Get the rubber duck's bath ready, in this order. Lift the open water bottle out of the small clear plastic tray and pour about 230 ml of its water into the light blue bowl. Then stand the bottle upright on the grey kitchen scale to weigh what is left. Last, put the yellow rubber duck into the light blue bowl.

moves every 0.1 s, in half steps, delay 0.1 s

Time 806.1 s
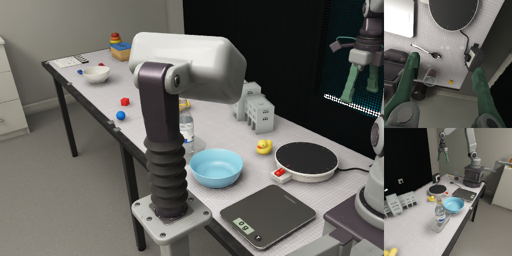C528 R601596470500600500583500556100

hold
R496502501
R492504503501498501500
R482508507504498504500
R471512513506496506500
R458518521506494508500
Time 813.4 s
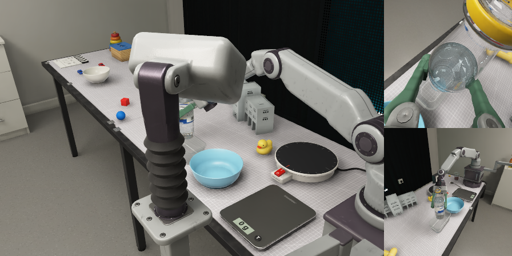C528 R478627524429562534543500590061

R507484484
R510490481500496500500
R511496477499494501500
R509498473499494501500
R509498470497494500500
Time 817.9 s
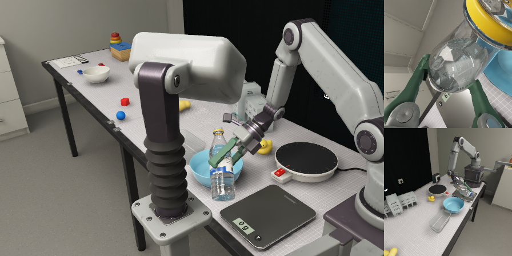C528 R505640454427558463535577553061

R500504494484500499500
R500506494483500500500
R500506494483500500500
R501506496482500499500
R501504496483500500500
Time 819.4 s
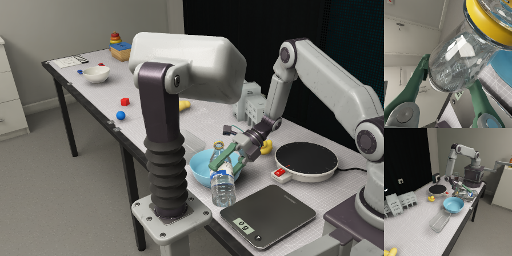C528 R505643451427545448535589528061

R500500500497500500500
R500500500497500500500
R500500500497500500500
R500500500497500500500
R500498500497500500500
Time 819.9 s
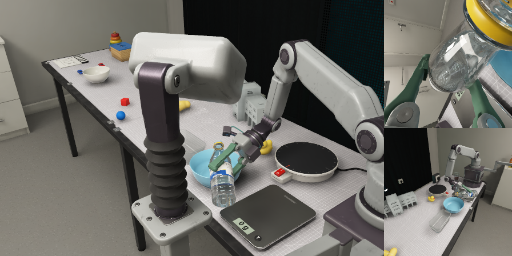C528 R504644451427544447535590526061

R501498499497500500500
R501498499497500500500
R500498500
R499498501497500500500
R500500500
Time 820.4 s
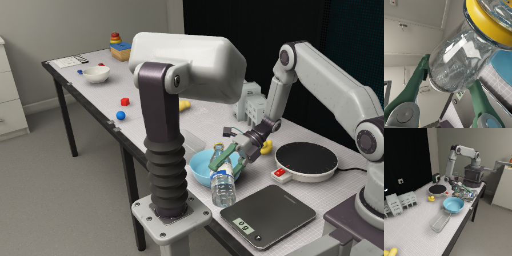C528 R505644451427543446535590524061

R500500500497500500500
hold
R500498500497500500500
hold
R501500499497500500500
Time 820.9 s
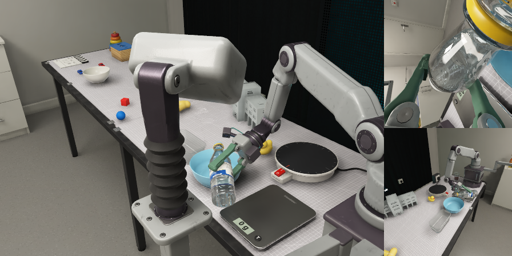C528 R504644451427541445535591522061

hold
R500498500497500500500
R500498500496500499500
hold
hold
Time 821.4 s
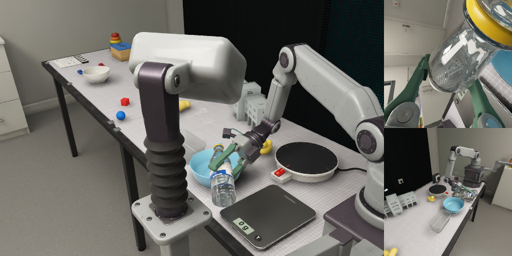C528 R504644451427540444535591520061

R500498500497500500500
hold
hold
R500498500497500500500
hold
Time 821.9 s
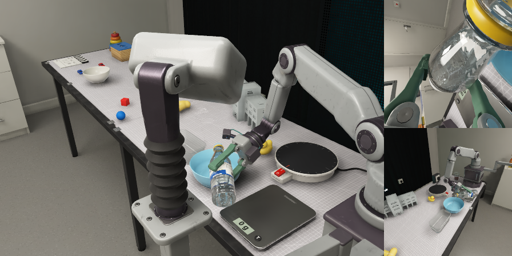C528 R504644450428540444536592519061

R501500499497500500500
hold
R501498501497500500500
hold
R500498500497500500500
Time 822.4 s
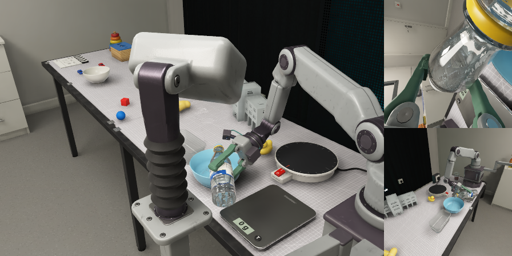C528 R505644450428538443536592517061

R499498499497500500500
R500498500497500500500
hold
R500498500497500500500
hold
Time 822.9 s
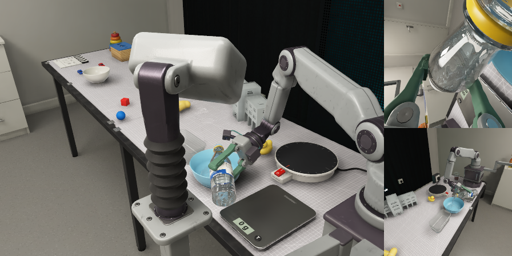C528 R505644450428537442535592515061

R500498500497500500500
hold
R500498500497500500500
hold
R501498499497500500500
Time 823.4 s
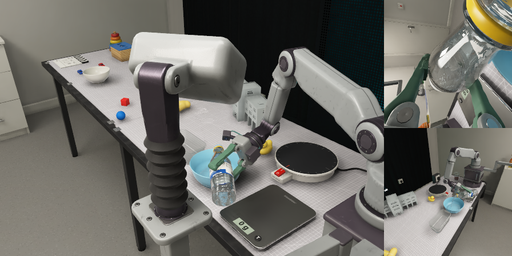C528 R504644450428536441535593513061

hold
R500498500497500500500
hold
hold
hold
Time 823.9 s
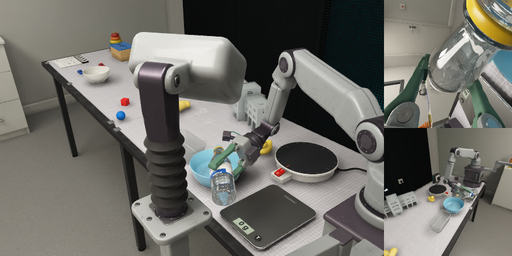C528 R504644450428535440535593511061

hold
hold
hold
hold
hold
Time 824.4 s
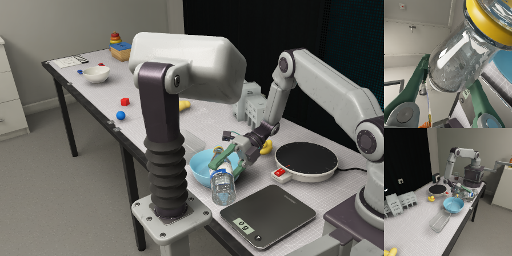C528 R504644450428535441535593511061

hold
hold
hold
hold
hold
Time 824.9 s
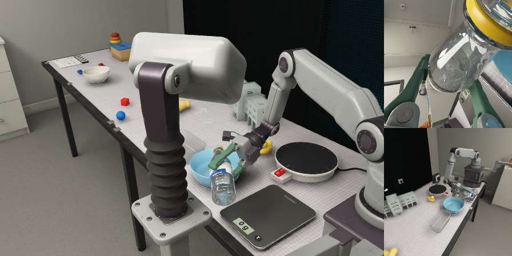C528 R504644450428535441535593511061

hold
hold
hold
hold
hold
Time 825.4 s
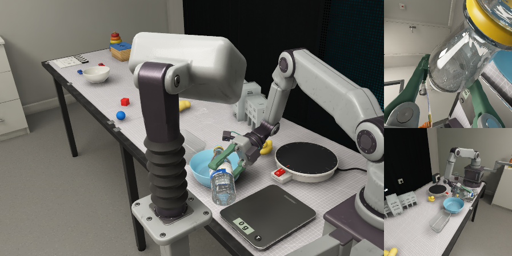C528 R504644450428535441535593511061

hold
hold
hold
hold
hold
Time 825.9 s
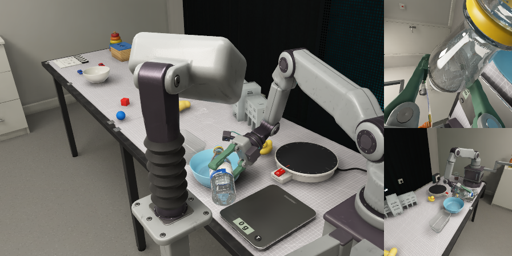C528 R504644450428535441535593511061

hold
hold
hold
hold
hold
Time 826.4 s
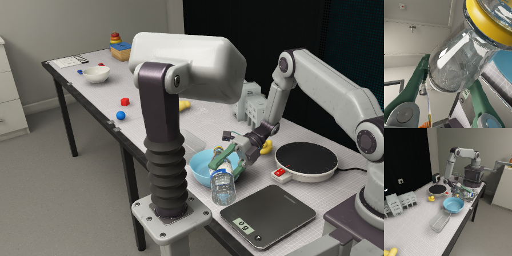C528 R504644450428535441535593511061

hold
hold
hold
hold
hold
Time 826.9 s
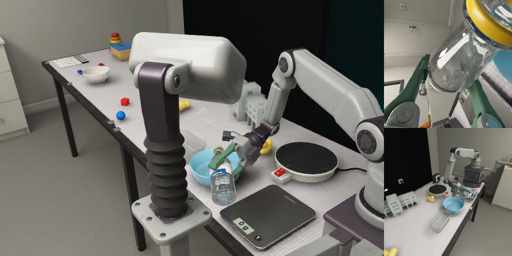C528 R504644450428535441535593511061

hold
hold
hold
hold
hold
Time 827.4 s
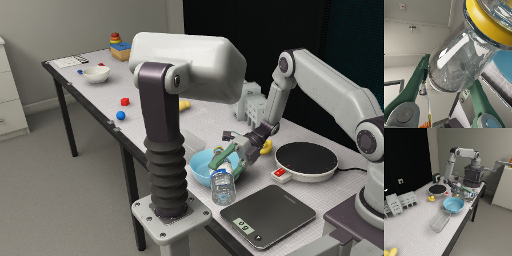C528 R504644450428535441535593511061

hold
hold
hold
hold
hold
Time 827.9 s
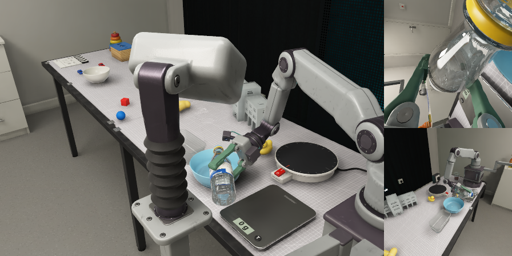C528 R504644450428535441535593511061

hold
hold
hold
hold
hold
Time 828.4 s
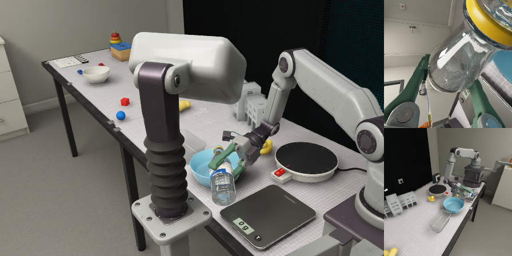C528 R504644450428535441535593511061

hold
hold
hold
hold
hold
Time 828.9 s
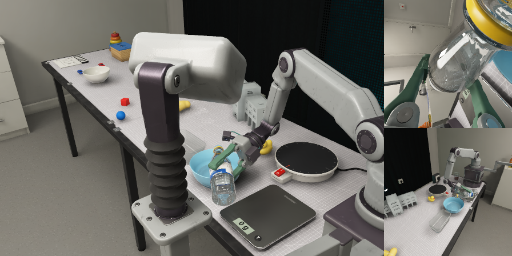C528 R504644450428535441535593511061

hold
hold
hold
hold
hold
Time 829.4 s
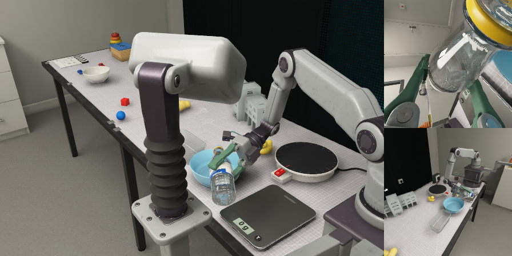C528 R504644450428535441535593511061

hold
hold
hold
hold
hold
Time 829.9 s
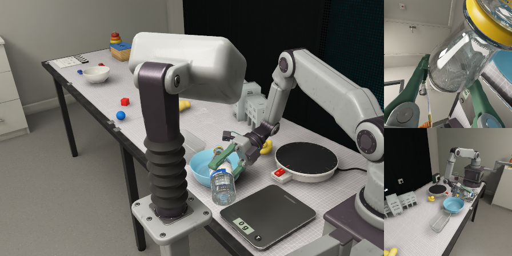C528 R504644450428535441535593511061

hold
hold
hold
hold
hold
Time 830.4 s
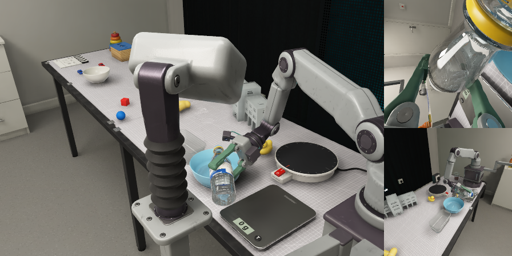C528 R504644450428535441535593511061

hold
hold
hold
hold
hold
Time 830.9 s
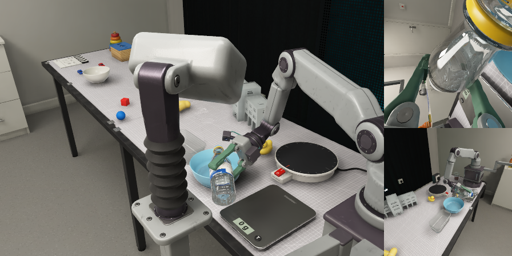C528 R504644450428535441535593511061

hold
hold
hold
hold
hold
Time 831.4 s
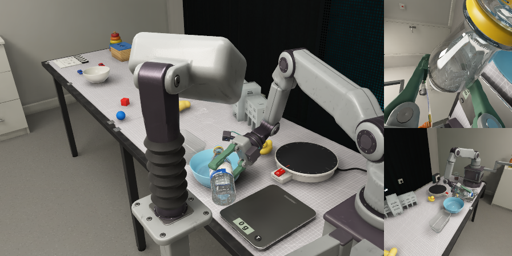C528 R504644450428535441535593511061

hold
hold
hold
hold
R500498500499500499500
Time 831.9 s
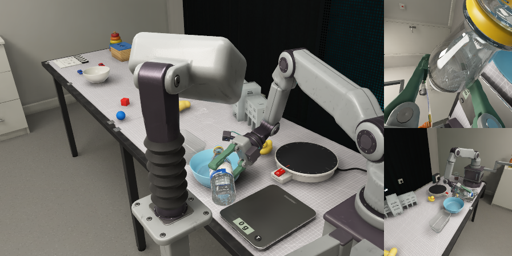C528 R504644450428535441535593511061

R500498500497500500500
hold
R500498500497500500500
hold
R500498500497500500500
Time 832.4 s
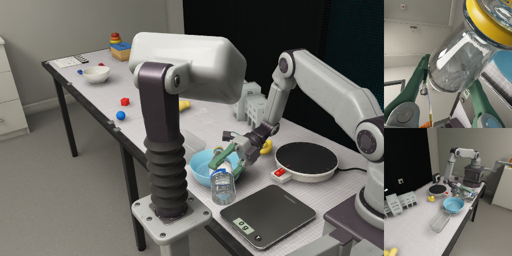C528 R504643450428534440536593510061

hold
hold
R501498501497500500500
hold
R501498499
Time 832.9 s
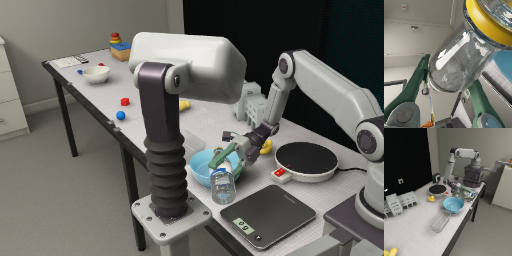C528 R504643450428533439535593508061

hold
hold
hold
hold
hold
